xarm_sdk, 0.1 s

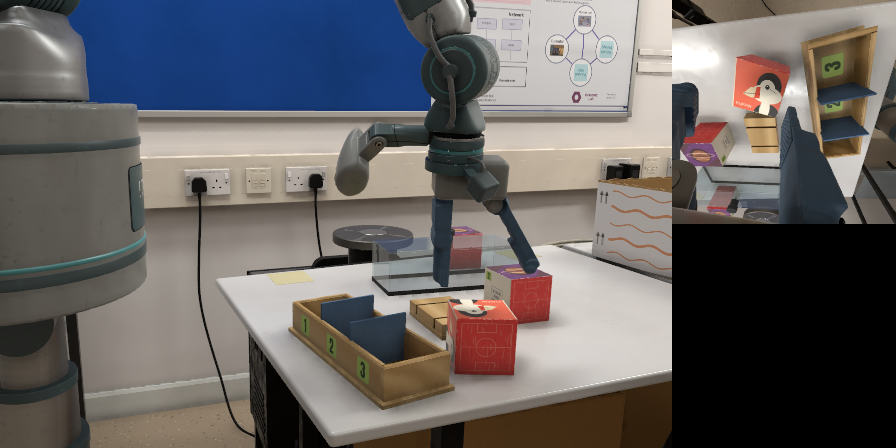R 533 -284 114, 4 11 -99, -94 34 0, 90. Camera 184 -911 318, 30 93 -20, 95 -31 0
arm.set_servo_cartesian([533.3, -283.6, 113.9, 179.9, 6.8, -110.1])
arm.set_gripper_position(850)

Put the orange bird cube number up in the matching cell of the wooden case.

arm.set_servo_cartesian([535.9, -276.2, 114.5, 179.8, -3.7, -110.1])
